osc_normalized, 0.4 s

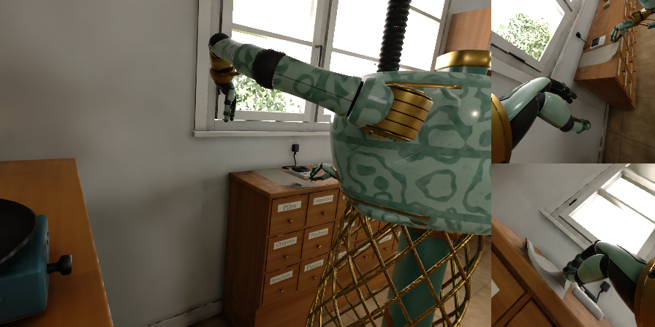R 159 -473 795, 74 -29 -61, 57 -22 79, 0, tips 13 32 105, 19 40 105, 5 40 106. L 431 -104 1035, 0 1 -100, -9 100 1, 46, tips 13 -9 105, 17 -69 105, 3 -69 105. Camera 217 682 1088, 19 -96 -22, -98 -21 7

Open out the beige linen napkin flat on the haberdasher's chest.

[0.183, -0.030, 0.128, 0.075, 0.264, 0.291, 1.00, 0.000, 0.000, 0.000, 0.000, 0.000, 0.000, 0.000, 0.000, 0.000, 0.002, -0.001, 0.001, 0.000, 0.000, 0.000, -0.15, 0.000, 0.000, 0.000, 0.000, 0.000, 0.000, 0.000, 0.000, 0.000]
